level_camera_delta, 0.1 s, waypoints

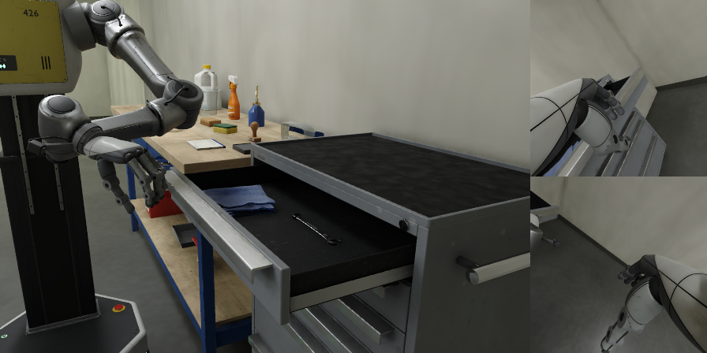R -685 0 770, 0 100 0, 44 0 -90, 104, tips 9 -10 133, 25 112 135, 7 113 135, -11 113 131. L -237 263 747, 37 92 -12, -87 39 31, 39, tips 14 -23 134, 25 -79 136, 6 -79 135, -12 -79 131. Camera 361, 0 27 96, 100 0 0

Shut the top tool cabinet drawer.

R501500503500500500500 L509549506500501500501t500500500i500500500m500500501r500499500
